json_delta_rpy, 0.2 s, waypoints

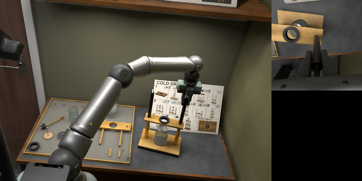R 490 -483 1109, 0 -1 -100, 0 -100 1, 17. Base. Camera -553 -210 1910, 81 -2 -59, 4 -100 8

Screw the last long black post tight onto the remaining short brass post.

{"arm": {"position": {"x": -0.3, "y": 0.2, "z": -1.0}, "rotation": {"roll": 0.3, "pitch": -0.3, "yaw": -21.0}, "grip": 0.00}, "base": {"forward": 0.0, "left": 0.1, "turn_left": 0.0}}
